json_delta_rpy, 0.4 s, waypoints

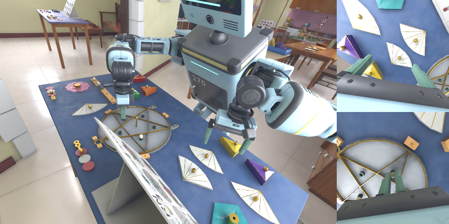R 548 -92 31, 1 0 -100, -42 -91 -1, 13. L 380 308 108, 0 0 -100, 57 -82 0, 110. Base. Camera 811 449 495, -58 -57 -58, -76 63 14

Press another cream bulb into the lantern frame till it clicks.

{"right": {"position": {"x": -0.5, "y": -0.9, "z": -1.0}, "rotation": {"roll": -0.2, "pitch": 0.3, "yaw": 0.0}, "grip": 0.00}, "left": {"position": {"x": 1.0, "y": 0.0, "z": -0.4}, "rotation": {"roll": 0.0, "pitch": 0.1, "yaw": 0.0}}, "base": {"forward": -0.1, "left": -0.1, "turn_left": 0.0}}
